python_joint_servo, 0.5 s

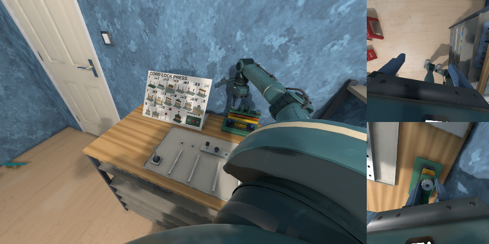R joints 47 74 -26 51 67 -100 -87, 378 -692 977, 0 0 -100, 83 -56 0, 35. L joints 97 75 -79 129 94 -99 63, 365 301 1076, 17 3 -98, 17 -99 0, 110. Torso joints 419. Base. Head -42 38. Camera 93 -58 1359, 58 -53 -62, -67 -74 0
right.servo_j([0.826, 1.283, -0.458, 0.890, 1.170, -1.740, -1.519])
right.gripper.move(0.035)
left.servo_j([1.697, 1.308, -1.376, 2.247, 1.639, -1.721, 1.108])
left.gripper.move(0.110)
torso.move(0.419)
base.move(0.000, 0.000, 0.000)
head.move(-0.734, 0.666)

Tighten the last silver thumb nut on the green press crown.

right.servo_j([0.827, 1.283, -0.458, 0.889, 1.169, -1.740, -1.520])
right.gripper.move(0.000)
base.move(0.000, 0.000, 0.001)
head.move(-0.732, 0.666)
